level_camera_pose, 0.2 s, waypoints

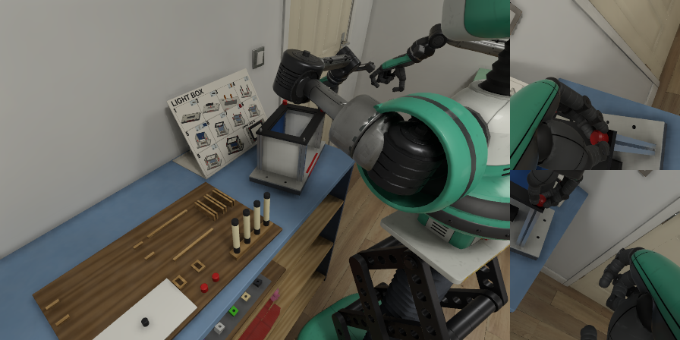R 464 413 1012, 0 100 0, -77 0 64, 30, tips 16 16 107, 16 78 108, 7 43 74, -10 40 66, -21 39 60. L 252 474 1006, -7 100 -6, 26 -3 -96, 8, tips 15 -35 124, 23 -56 125, 5 -59 125, -10 -43 56, -22 -42 51. Base. Camera 1554, 0 60 80, 100 1 0
R616603503500600500423500564030t500500500i500500500m500500500r500500500l500500500 L563619501493600494526497404008t500500500i500500500m500500500r500500500l500500500 B500500500

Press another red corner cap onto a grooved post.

R616603503500600500423500563030i500500499l501500499 L563619501494600495526497404010t500501500i500499500m500499500l501501501 B500499500
